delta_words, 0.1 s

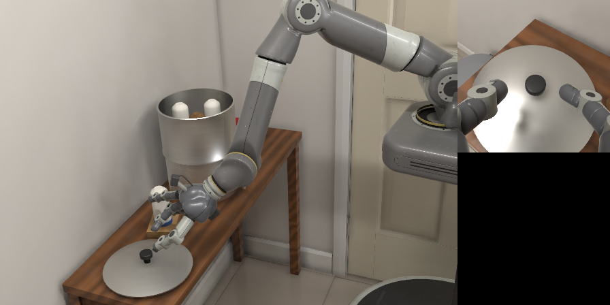R -239 872 1225, -79 60 -13, -16 0 99, 59, tips 0 -42 176, 30 125 156, 0 40 178, -30 125 156. Base. Camera 1640, -3 47 88, 100 7 0

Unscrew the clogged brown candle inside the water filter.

R right 0 open 10t500493502i500496504m500507502r500496504 B500500500
